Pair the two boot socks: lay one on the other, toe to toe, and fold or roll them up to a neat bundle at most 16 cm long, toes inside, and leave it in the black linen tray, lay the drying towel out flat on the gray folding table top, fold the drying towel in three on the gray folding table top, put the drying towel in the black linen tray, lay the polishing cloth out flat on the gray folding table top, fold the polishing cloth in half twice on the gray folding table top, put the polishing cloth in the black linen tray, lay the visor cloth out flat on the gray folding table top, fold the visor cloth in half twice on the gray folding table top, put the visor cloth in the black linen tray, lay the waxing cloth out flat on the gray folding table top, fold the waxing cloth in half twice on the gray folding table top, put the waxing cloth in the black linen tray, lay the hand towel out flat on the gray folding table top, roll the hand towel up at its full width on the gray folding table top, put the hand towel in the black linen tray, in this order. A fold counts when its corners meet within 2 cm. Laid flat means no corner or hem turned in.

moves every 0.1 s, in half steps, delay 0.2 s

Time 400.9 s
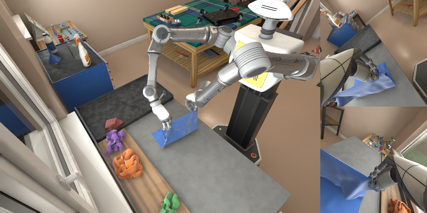C547 R494722418505599487552487416000t517541635i527555636m507558637r489551631e494624510 L538719451507599490565488425000t517457635i525441636m507444637r489449632e576598392

Rt503524491 Lt503474490
Rt503524491 L504498498t503474490
Rt503524491 Lt503474490
Rt503524491 Lt503474490
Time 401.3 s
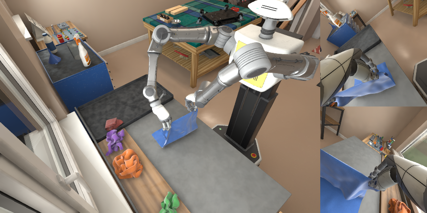C547 R495722418505599487552487416000t517541635i527555636m507558637r489551631e494624510 L538719451507599490565488425000t517457636i525441636m507444637r489449632e576599392

Rt503524491 Lt503474490
Rt503524491 Lt503474490
Rt503524491 Lt503474490
Rt503524491 Lt503474490
Rt503524491 Lt503474490m499511495
Rt503524491 Lt503474490
Rt503524491 Lt503474490
Rt503524491 Lt503474489
Rt503524490 Lt503474489
Rt503524490 Lt503474489
Rt503524491 Lt503474490
Rt503524491 Lt503474490
Rt503524491 Lt503474490
Rt503524491 Lt503474490
Rt503524491 Lt503474490
Rt503524491 Lt503474490
Rt503524491 Lt503474489
Rt503524491 Lt503474489
Rt503524491 Lt503474489
Rt503524491 Lt503474490
Rt503524490 Lt503474490i498513495
Rt503524490 Lt503474490
Rt503524491 Lt503474490
Rt503524491 Lt503474490
Rt503524491 Lt503474490
Rt503524491 Lt503474489
Rt503524491 Lt503474489
Rt503524491 Lt503474489
Rt503524491 Lt503474490
Rt503524491 Lt503474490
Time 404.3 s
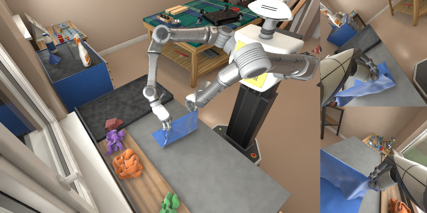C547 R495722418505599487552487416000t517541635i527555636m507558637r489551631e494624510 L538719451507599490565488425000t517457635i526442636m507444637r489449632e576599392

Rt503524491 Lt503474490
Rt503524491 Lt503474490
Rt503524490 Lt503474490
Rt503524490 Lt503474490
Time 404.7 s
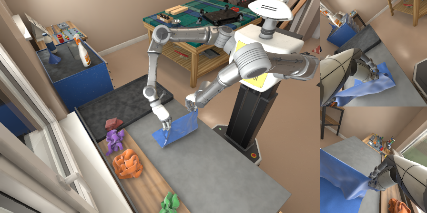C547 R495722418505599487552487416000t517541635i527555636m507558637r489551631e494624510 L538719451507599490565488425000t517457636i526442636m507444637r489449632e576599392

Rt503524491 Lt503474489
Rt503524491 Lt503474489
Rt503524491 Lt503474489
Rt503524491 Lt503474490
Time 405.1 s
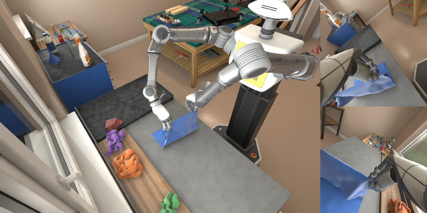C547 R495722418505599487552487416000t517541635i527555636m507558637r489551631e494624510 L538719451507599490565488425000t517457636i526442636m507444637r489449632e576599392

Rt503524491 Lt503474490
Rt503524491 Lt503474490
Rt503524491 Lt503473490
Rt503524491 Lt503473490
Rt503524491 Lt503474489
Rt503524491 Lt503473489
Rt503524490 Lt503473489i496514494
Rt503524490 Lt503473489
R504498498t503524491 L504500498t503473489
R509500491t503524491 L510502490502500501500t503473489
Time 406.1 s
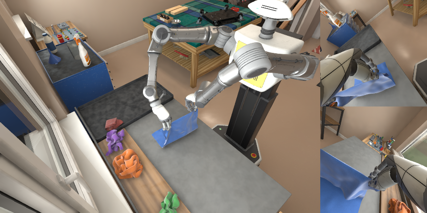C547 R495722418505599487552487416000t517541635i527555636m507558637r489551631e494624510 L538719451507599490565488425000t517457636i526441636m507444637r489449632e576599392

R513504482502500501500t503524491 L518506481t503473489
R517510473505500503500t503524491 L522510472503500502500t503473489
R518516471505500503500t503524491 L524516470505500503500t503473489
R515520479505500503500t503524490 L519522477505500503500t503473489
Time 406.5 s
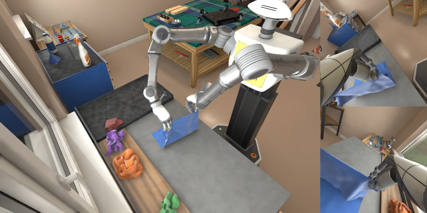C547 R496723416505599488552487416000t517541635i527555636m507558637r489551631e494624508 L539720449506599490566489425000t517457636i524441636m507444637r489449632e577599390

R508524489t503524490 L511526488503500502500t503473489
R500528500500500503500t503524491 L504532501t503473489
R497534508t503524491 L500536507t503473489
R495534511t503524491 L495534511t503473489
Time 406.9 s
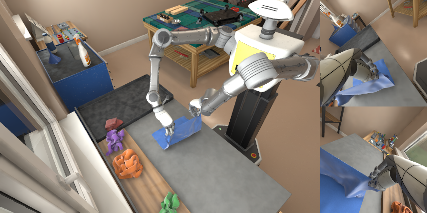C547 R498727412503600491553491416000t517541635i527555636m507558637r489551631e495626502 L543724444504600494566493425000t517457636i524441636m507444637r489449632e578604383

R494532513498500499500t503524491 L494532513498500499500t503473489
R491526516497500498500t503524491 L493530517497500498500t503473489
R489526522495500497500t503524490 L491528520495500497500t503473489
R486526524494500498500t503524490 L487526525495500497500t503473489
